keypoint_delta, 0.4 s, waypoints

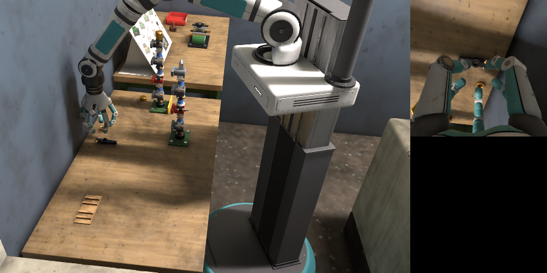R -355 855 1193, 1 100 0, -67 1 74, 56, tips 0 -37 147, 34 -11 147, 21 29 147, -21 29 147, -34 -11 146. Base. Camera 937, 3 60 80, 100 -6 0

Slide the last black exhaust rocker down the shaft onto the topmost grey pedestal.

R500504500501500498495499504i500500500m500500500r499500500l500500500 B500500500
